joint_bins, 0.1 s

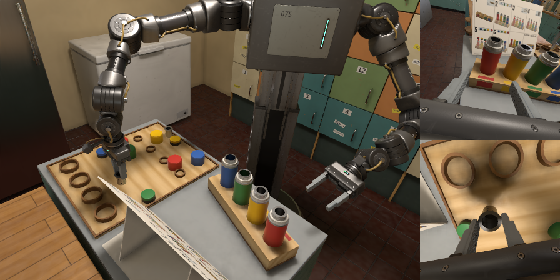R joints 81 62 -120 73 -53 6 -35, 461 -590 872, 0 0 -100, -65 -76 0, 40. L joints 26 34 -51 99 -21 -10 41, 544 71 931, 52 -77 -37, -83 -56 0, 74. Torso joints 855. Base. Camera 1185 -211 1550, -82 -7 -57, -11 99 3

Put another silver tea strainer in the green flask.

132 128 130 143 123 121 140 71 128 128 128 128 128 128 128 172 128 128 128 128
